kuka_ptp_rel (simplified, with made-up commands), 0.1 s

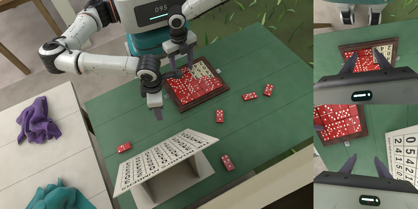R joints 107 31 -98 97 -75 89 -14, 460 -120 852, 0 0 -100, 98 -20 0, 69. L joints 127 13 -109 130 -73 66 118, 287 37 817, 14 3 -99, -18 98 1, 68. Torso joints 205. Base. Camera 834 -146 1574, -48 3 -88, 27 96 -12

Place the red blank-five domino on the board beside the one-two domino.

R: PTP_REL {A1 0.03, A2 -0.04, A3 0.01, A4 0.03, A5 0.01, A6 0.02, A7 0.07}
L: PTP_REL {A1 0.03, A2 0.06, A3 0.00, A4 0.10, A5 -0.03, A6 -0.02, A7 0.04}
L: GRIP(69.1)
